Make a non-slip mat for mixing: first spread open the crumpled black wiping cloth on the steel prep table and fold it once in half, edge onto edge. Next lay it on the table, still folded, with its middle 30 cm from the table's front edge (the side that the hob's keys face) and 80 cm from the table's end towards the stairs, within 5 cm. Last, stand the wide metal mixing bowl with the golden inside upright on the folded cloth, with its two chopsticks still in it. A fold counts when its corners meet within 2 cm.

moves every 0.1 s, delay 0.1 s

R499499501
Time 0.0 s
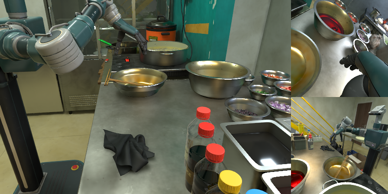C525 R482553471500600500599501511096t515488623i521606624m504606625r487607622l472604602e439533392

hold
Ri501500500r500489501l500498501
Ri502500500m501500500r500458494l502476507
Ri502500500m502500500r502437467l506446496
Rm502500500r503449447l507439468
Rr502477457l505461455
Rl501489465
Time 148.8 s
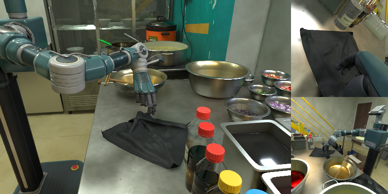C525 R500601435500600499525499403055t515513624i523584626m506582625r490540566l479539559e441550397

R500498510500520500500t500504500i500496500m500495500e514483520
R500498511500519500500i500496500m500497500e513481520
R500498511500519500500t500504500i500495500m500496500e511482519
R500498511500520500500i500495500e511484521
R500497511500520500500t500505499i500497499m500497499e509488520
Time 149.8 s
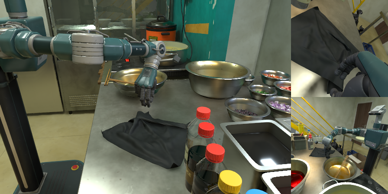C525 R501599446500600500454500411029t515525624i523570625m506569625r490540566l479539560e452537417

Rt500502500i500498500m500499500r499500500l500500499
R499499501t500507499i500495500m500496499r500500498l500500499
Rt499493502i500501501m500503501r500500501l500500501
R499501501m500502501
R498510503t500494501
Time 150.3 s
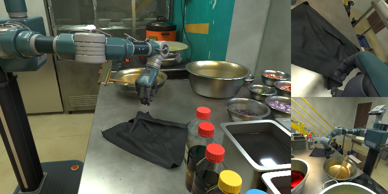C525 R501599447500600499448500415026t515527624i523567625m506568625r490540565l478539559e453537419

R498520504
R498525504
R498524502
R497519499e503484508
R496513496e503481506
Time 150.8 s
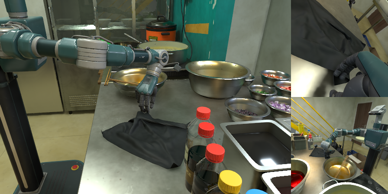C525 R501611448499600499448499415028t515525624i523568626m506569625r490540566l478539559e453540421

R497505497e501489502
R497505499
R499502500
Ri501502500m500501500
Rt500504500i501498500m500498500
Rt500506500i500496500m500496500
hold
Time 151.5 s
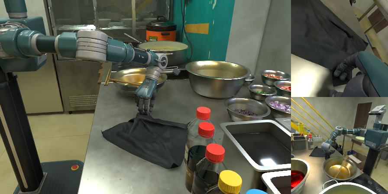C525 R500612447500600499448499415027t515525625i524567625m506568625r490540566l478539559e454537422

Rt500505500i500496500m500496500
Rt500505499i500496500m500496500
Rt500506499i500496500m500496500
Ri500496500m500496500
Rt500503500i500496500m500496500
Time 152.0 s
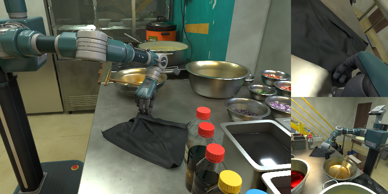C525 R500612447500600499448499415012t515533624i524560625m506561625r490540566l478539559e454537421

Rt500502501i500496501m500496501
Rt500503501i500497501m500496501
Rt500504500i500496500m500496500
Rt500506500i500494500m500495500
Rt500506500i500495500m500495500
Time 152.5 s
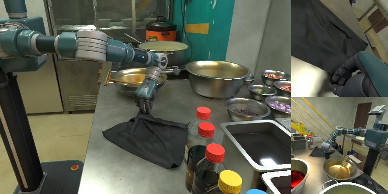C525 R500612447500600499448499415002t515537625i523554626m506554625r490540566l478539559e454537421

Rt500506500i500495499m500495500
Rt500506500i500496499m500495500
Rt500509497i499495498m500497498
Rt502524489i496488495m499491494r500500498l501500498
Rt505540480i493482491m498483489r500500497
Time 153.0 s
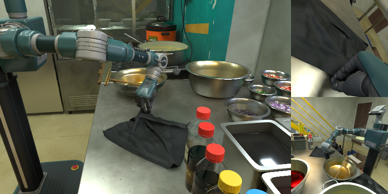C525 R500612447500600499448500415000t515542626i524549625m506548625r490540566l478539559e454537421

Rt506544476i493481490m497480488l501501497
Rr500500497
Rr500500497l501500498
Rl500500498
Rr500500497l500500498
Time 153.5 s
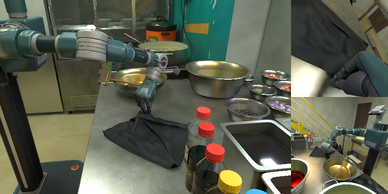C525 R500612447500600500448500415000t515546625i524547625m506546624r490540561l479540555e454537421

R498500500500499500500l500500498
R498496501500494500500r500501497l500501498
R498491502500489500500l500501498
R499486503500486500500
R499484503500485500500r499501498l500501499
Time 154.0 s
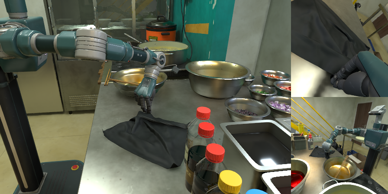C525 R500609447500600500459500409000t515546625i524547625m506546624r490541558l479541552e453534419

R498485503499485500500l500501499
R498487503499486500500r500501499
R499491502r500502499
R499496501500497500500
Rt500497500i500503501m500505501r500500502l501499502
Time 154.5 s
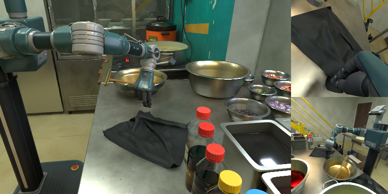C525 R500604448500600499476499403000t515546625i524547625m506546624r490543556l478542551e452530417

Rt499496499i501504501r500498506l501498505
Rt498497499m499505501r500498507l501498506
Rt499502498i500500499m499501500r500498506
Rt499504498i499498499r500500501l500500501
Rr500500499l500500499
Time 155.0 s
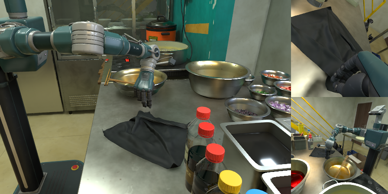C525 R500604448500600499476499403000t515544624i525551625m505549624r490540563l479540557e452530417

R500501501500503500500t499500499i500500501m500503501r500500499l500500499
R500502502500505500500t499496500i501502500m499505501r500500502l500500502
R500502503500506500500t498489500i501508500m500512501l500499503
R500502503500506500500t499494501i500504500m500505501r500500502
R501502502500507500500t500492501i499508500m501507501r500500502
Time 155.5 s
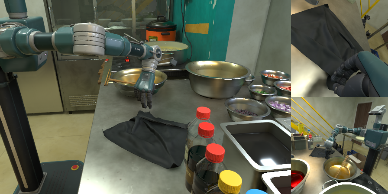C525 R500605449500600499470499405004t514537623i526555626m504557625r490541564l478539559e453531419

R501502502500507500500t500496501m501503500
R501502502500507500500t500492501i499509500m501508500
R500502502500506500500t500498500i499502500m501502500
R500502502500506500500t501495500i499506500m501505500
R500502502500506500500t501499500i500501500m500501500e503501509
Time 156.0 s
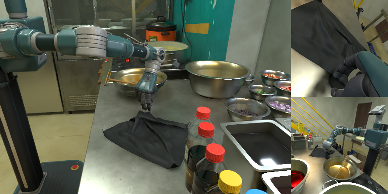C525 R501606449500600500459499409019t514530624i524563626m506564626r490541566l478539559e453534421

R501503502500507500500t501493500i500507500m500506499
R501502502500507499500t500498500i500501500m500501500
R500502502500507499500t500494500i500506500m500506500e502501507
R500503502500506500500t500499500i500501500m500502500
R500505502500505500500t500493500i500507500m500507500
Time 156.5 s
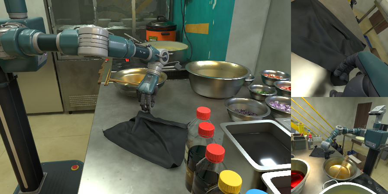C525 R502608450500600500448500414031t515524624i524570626m506570626r490541566l478539559e454534424

R499508501500504500500t500493500i500507500m500507500
R498507498
R495506494
R493504491
R492502491
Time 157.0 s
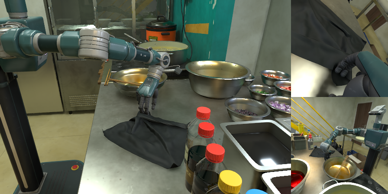C525 R501612448500600500445500417045t515517624i524577626m506577626r490541566l478539559e454536423

R494501494
R497503498
hold
hold
hold
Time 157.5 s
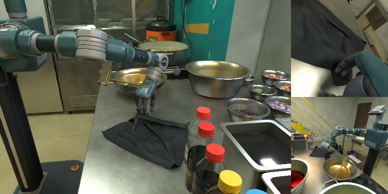C525 R500612446500600499445499417045t515517624i524576625m506577625r490541566l478539559e454536421

Rt500504500i500497500m500497500
Rt500506500i500495500m500495500
Ri500495500m500495500
Rt500505500i500495500m500495500
Rt500504500i500495500m500495500
Rt500504500i500495500m500495500
